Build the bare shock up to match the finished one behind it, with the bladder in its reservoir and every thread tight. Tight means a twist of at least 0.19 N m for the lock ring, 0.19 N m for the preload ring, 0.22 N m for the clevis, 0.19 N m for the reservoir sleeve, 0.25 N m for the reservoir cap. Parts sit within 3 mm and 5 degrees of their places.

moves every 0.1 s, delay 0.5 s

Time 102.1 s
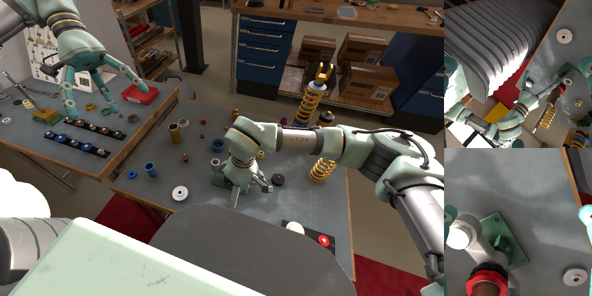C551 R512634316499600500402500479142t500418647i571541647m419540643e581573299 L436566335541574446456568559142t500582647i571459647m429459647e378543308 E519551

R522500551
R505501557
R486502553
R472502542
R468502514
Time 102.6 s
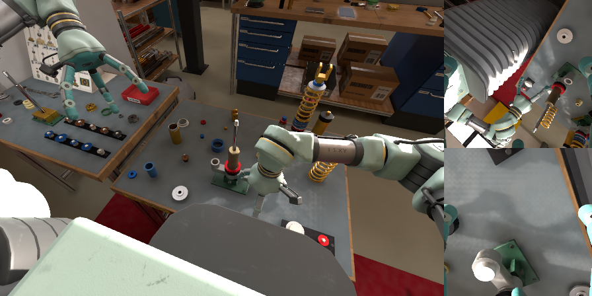C551 R531633312499600500402499479142t500418647i571541647m428541646e599571291 L436566335541574446456568559142t500582647i571459647m429459647e378543308 E519551

R472502488
R485503473
R497504472
R505503476
R506502477m508503502
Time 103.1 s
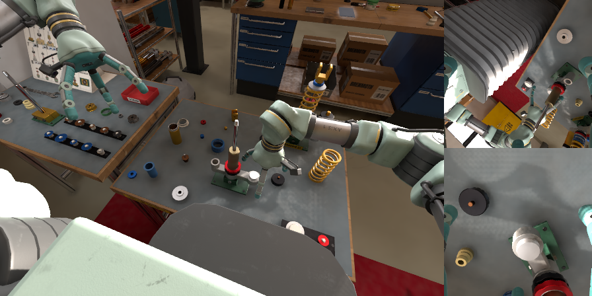C551 R530634332499600500402499479142t500418647i571541647m429541647e590569297 L436566335541574446456568559142t500582647i571459647m429459647e378543308 E519551

R503502476m512505504
R498502476m514507504
R492501478m514510503
R488501480m514514502
R483502484m512518501
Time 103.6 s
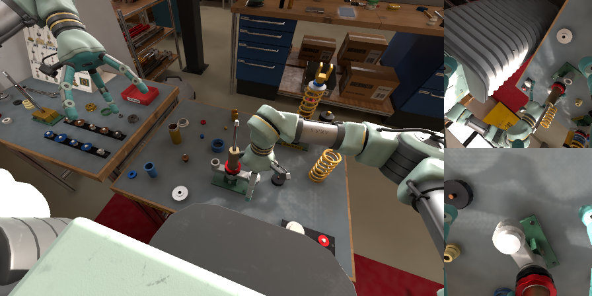C552 R526634326500600501402500481142t500418647i571541647m419536644e590570296 L436566335541574446456568559142t500582647i571459647m429459647e378543308 E519551

R479503488m507522499
R479502497m495521496
R482502503m487516494
R486501509m484510493
R487501511m483506493
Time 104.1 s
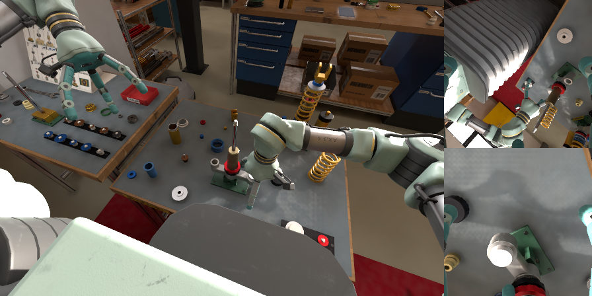C551 R526634319499600501401499483141t500418647i571541647m434526650e591572295 L436566335541574446455568559142t500582647i571459647m429459647e377543308 E519551

R480500506m484501494
R473498496m486498496
R481497479m491496498
R499497465m500492502
R525498463m504491504
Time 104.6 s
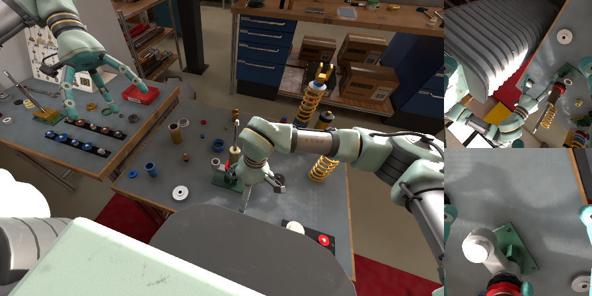C551 R519635318500600500402500479142t500418647i571541647m439551647e586572298 L436566335541574446456568559142t500582647i571459647m429459647e378543308 E519551

R541500469
R537501481m503496502
hold
hold
hold
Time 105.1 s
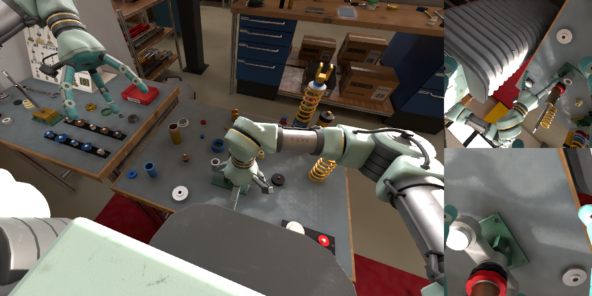C551 R513634313500600500402500479142t500418647i571541647m425546644e584573299 L436566335541574446456568559142t500582647i571459647m429459647e378543308 E519551

hold
hold
hold
hold
R501501499
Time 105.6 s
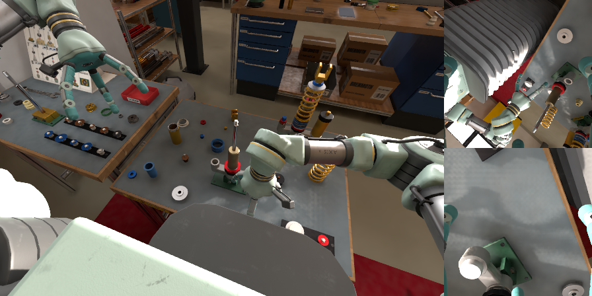C551 R523634308499600500402499479142t500418647i571541647m429541646e592573295 L436566335541574446456568559142t500582647i571459647m429459647e378543308 E519551

R502501499
hold
hold
hold
hold
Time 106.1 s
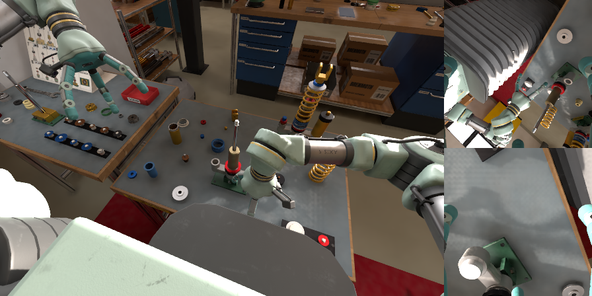C551 R523634308499600500402499479142t500418647i571541647m429541646e592573295 L436566335541574446456568559142t500582647i571459647m429459647e378543308 E519551

R518500505
R534499513
R542499527
R538500539
R521502550
R503504554
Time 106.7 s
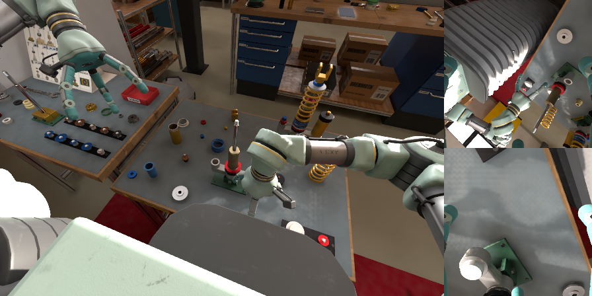C551 R524634308499600500402499479142t500418647i571541647m429541646e593573294 L436566335541574446456568559142t500582647i571459647m429459647e378543308 E519551

R482505551
R470505541
R467503515
R473500488
R486499474
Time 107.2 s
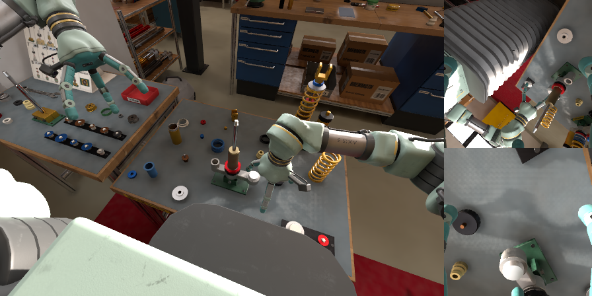C551 R536634320499600500402499479142t500418647i571541647m429541646e600570291 L436566335541574446456568559142t500582647i571459647m429459647e378543308 E519551

R498500473
R504500476
R504500477m507502503
R501500478m510504503
R496501479m511507503
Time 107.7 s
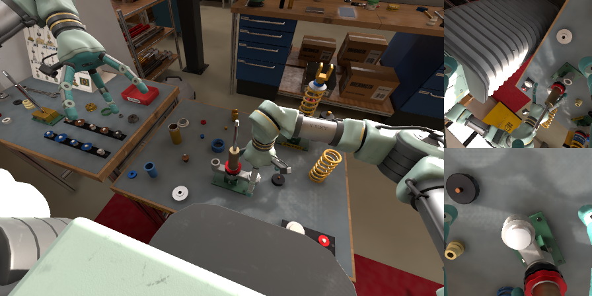C551 R526635330500600500402500479142t500418647i571541647m428540646e589570297 L436566335541574446456568559142t500582647i571459647m429459647e378543308 E519551

R492502481m510511502
R489503482m509515501
R484503485m508519500
R481504489m505523499
R479503496m498525496
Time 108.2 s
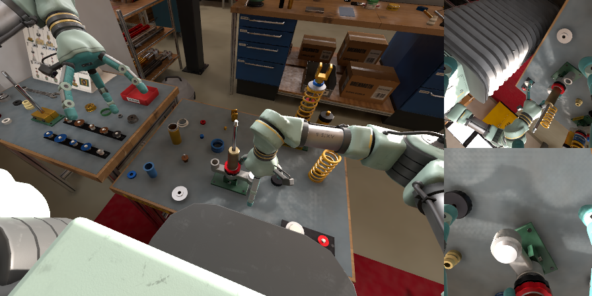C551 R527634322500600501402500482142t500418647i571541647m424528646e592571295 L436566335541574446456568559142t500582647i571459647m429459647e377543308 E519551

R481502504m489523493
R484502510m483519491
R486501512m481514490
R479500506m482507491
R474499495m486501494
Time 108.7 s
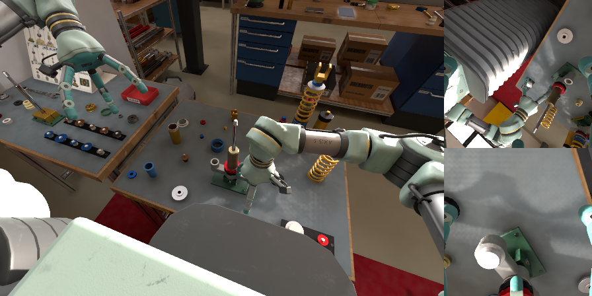C551 R522634317499600501402499481137t500418647i571541647m446536652e589572297 L436566335541574446456567559142t500582647i571459647m429459647e377543309 E519551

R482498477m494495499
R500497465m502489504
R524497463m504488506
R541498470m504489505
R551499487
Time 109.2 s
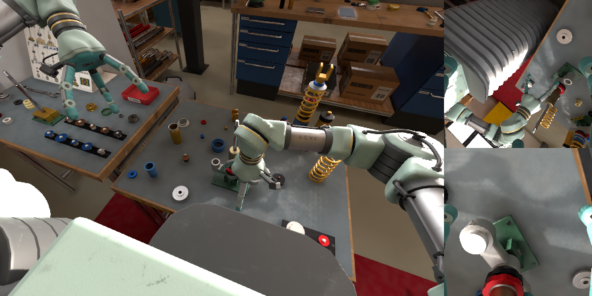C551 R516635320499600500402499479142t500418647i571541647m428557642e585572298 L436566335541574446456568559142t500582647i571459647m429459647e378543308 E519551

R554500505
R548500525
R538500539
R521501551
R504502555
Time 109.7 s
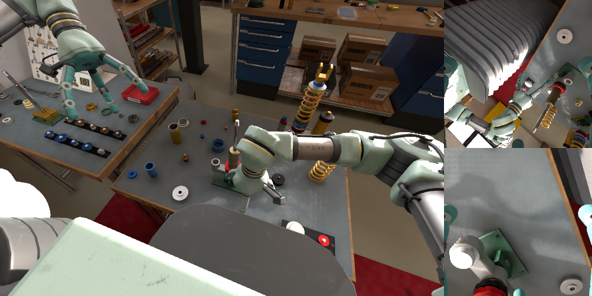C551 R522634309499600501402499479142t500418647i571541647m429542646e591573296 L436566335541574446456568559142t500582647i571459647m429459647e378543308 E519551

R484503552
R471504541
R469505514
R475505488
R488504474
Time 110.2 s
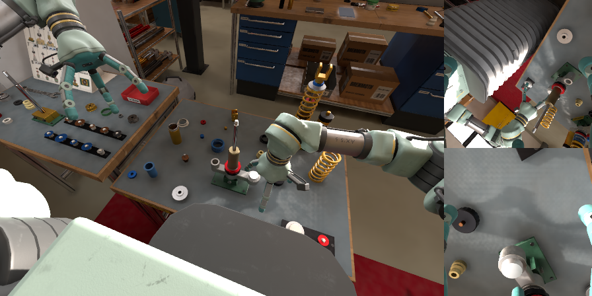C551 R535634323499600500402499479142t500418647i571541647m429541647e598569292 L436566335541574446456568559142t500582647i571459647m429459647e378543308 E519551

R500502473
R506501476
R506501477m506501502
R502500477m508503502
R498500478m509506502
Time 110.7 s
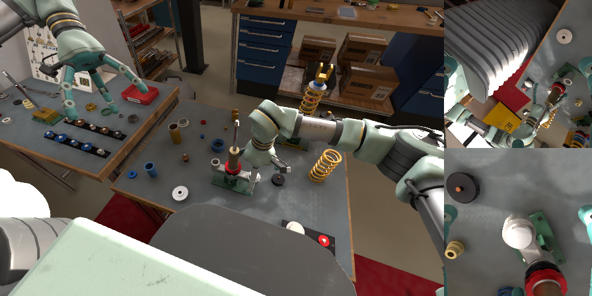C551 R526635329500600500402500479142t500418647i571541647m426540646e589570297 L436566335541574446456568559142t500582647i571459647m429459647e378543308 E519551

R493500480m509509502
R488501483m508513501
R483501486m507516500
R480502490m503520498
R483502494m496523496
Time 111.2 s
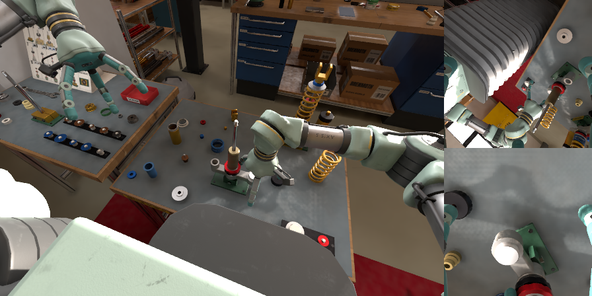C551 R528635322500600501402500482142t500418647i571541647m425530646e592571295 L436566335541574446456568559142t500582647i571459647m429459647e377543308 E519551

Rm489523493
Rm483519491
Rm479520489
Rm475521488
Rm474512488
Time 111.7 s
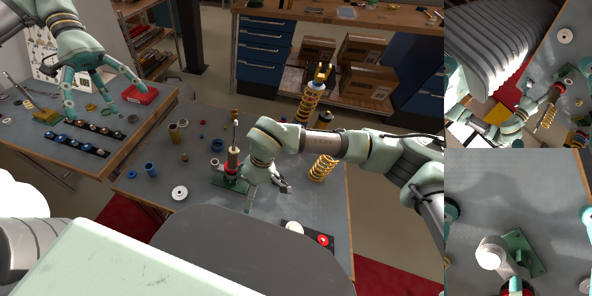C551 R523635317499600501402499481137t500418647i571541647m446536651e590572297 L436566335541574446456567559142t500582647i571459647m429459647e377543308 E519551

Rm475506489
Rm479500490
R500499504m482497492
R495498506m486494495
R491498510m488491497
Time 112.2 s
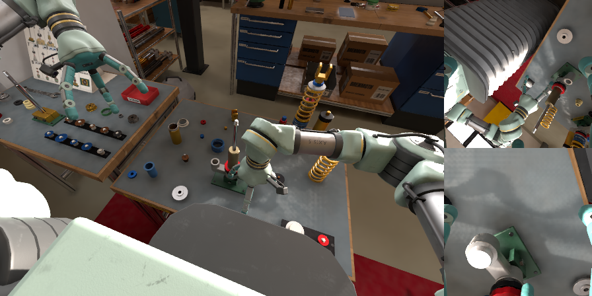C551 R522635317500600500402500478142t500418647i571541647m436555646e589572297 L436566335541574446456568559142t500582647i571459647m429459647e378543308 E519551

R489498513m490490499
R482499508m495489501
R472498500m498489503
R475498486m501490503
R489499469m504492504
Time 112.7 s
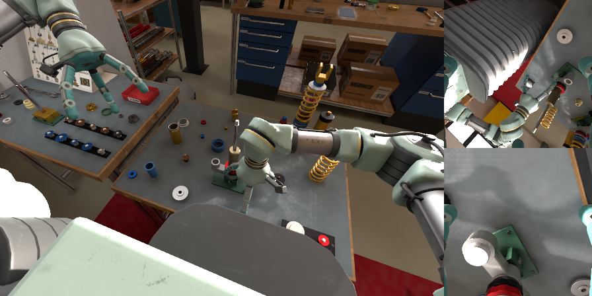C551 R520635318500600500403500477142t500418647i571541647m423555640e587572298 L436566335541574446456568559142t500582647i571459647m429459647e378543308 E519551

R514500462500501500500m508497504
R537500463m508499504
R552500478
R559500497m503500501
R554500518
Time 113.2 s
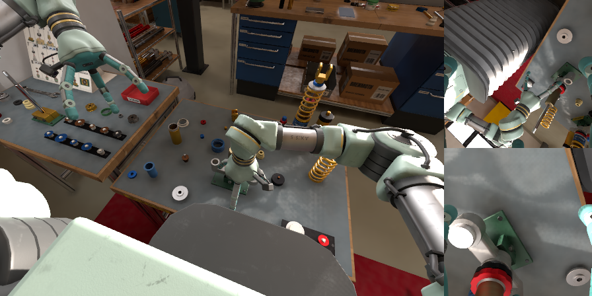C551 R512634316500600500402500479142t500418647i571541647m421542643e580572300 L436566335541574446456568559142t500582647i571459647m429459647e378543308 E519551

R545500536
R527500548
R510501555
R490501553
R474502546
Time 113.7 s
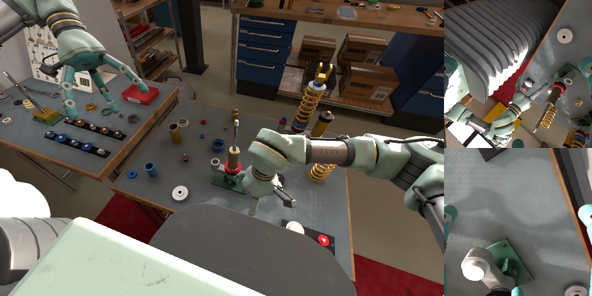C551 R529634310499600500402500479142t500418647i571541647m429541647e597572293 L436566335541574446456568559142t500582647i571459647m429459647e378543308 E519551

R467502525
R469503498
R481503479
R495503473
R505502476
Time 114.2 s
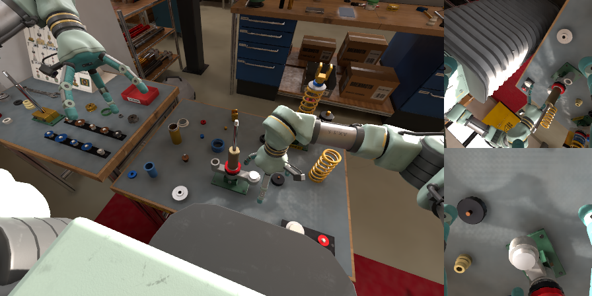C551 R532634329499600500402499479142t500418647i571541647m429541647e594569295 L436566335541574446456568559142t500582647i571459647m429459647e378543308 E519551

R507502477m506501502
R505501477m509502504
R500500477m512504504
R495500479m512507504
R490500481m512511502
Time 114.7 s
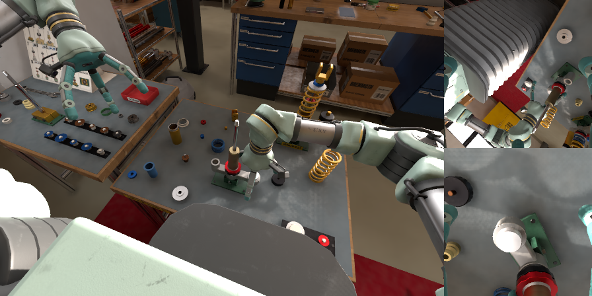C552 R526635327500600501402500481142t500418647i571541647m420537644e589570297 L436566335541574446456568559142t500582647i571459647m429459647e378543308 E519551

R486501484m510515501
R482502487m507520499
R480502494m500523497
R480502501m491523494
R482502507m484519492
